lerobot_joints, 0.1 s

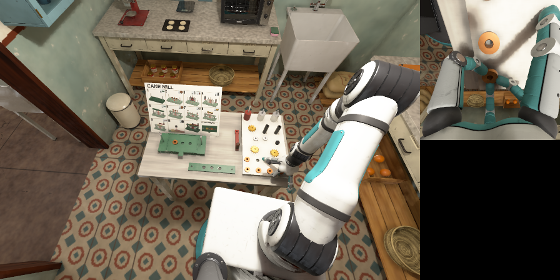R joints 17 51 125 2 3 29, 408 -108 2, 0 0 -100, 67 -74 0, 24, tips 0 -20 132, 105 -34 135, 12 16 132, -12 16 132, -102 -33 138. Torso joints 869. Base. Camera 8 200 926, 49 10 -87, 20 -98 0
{"j1.pos": 17.4, "j2.pos": 51.1, "j3.pos": 125.5, "j4.pos": 1.6, "j5.pos": 3.2, "j6.pos": 29.0, "grip.pos": 15, "thumb_x.pos": 0.0, "thumb_y.pos": -20.4, "thumb_z.pos": 131.8, "index_x.pos": 105.5, "index_y.pos": -34.3, "index_z.pos": 135.5, "middle_x.pos": 11.7, "middle_y.pos": 15.8, "middle_z.pos": 131.9, "ring_x.pos": -11.7, "ring_y.pos": 16.4, "ring_z.pos": 131.8, "little_x.pos": -102.0, "little_y.pos": -33.1, "little_z.pos": 138.3, "t1.pos": 868.8, "forward.pos": 0.0, "left.pos": 0.0, "turn_left.pos": 0.0}

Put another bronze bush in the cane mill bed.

{"j1.pos": 17.3, "j2.pos": 48.2, "j3.pos": 126.9, "j4.pos": -0.1, "j5.pos": 4.7, "j6.pos": 30.7, "grip.pos": 6, "thumb_x.pos": 0.0, "thumb_y.pos": -14.9, "thumb_z.pos": 128.5, "index_x.pos": 99.5, "index_y.pos": -32.3, "index_z.pos": 140.0, "middle_x.pos": 8.5, "middle_y.pos": 11.7, "middle_z.pos": 128.9, "ring_x.pos": -8.9, "ring_y.pos": 12.2, "ring_z.pos": 129.1, "little_x.pos": -96.4, "little_y.pos": -31.1, "little_z.pos": 141.8, "t1.pos": 868.8, "forward.pos": -0.1, "left.pos": 0.1, "turn_left.pos": 0.0}
